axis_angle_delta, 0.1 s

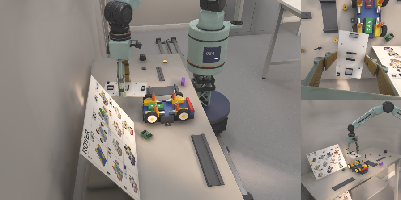R 771 -615 122, 1 -1 -100, 99 -15 1, 115. Base. Camera 1847 -574 798, -81 6 -58, 9 100 -3

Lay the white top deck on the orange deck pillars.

position: 2.4 5.1 1.9; rotation: 0.14 0.24 0.96 2.6; gripper: 10.3
base: 0.0 0.0 0.0
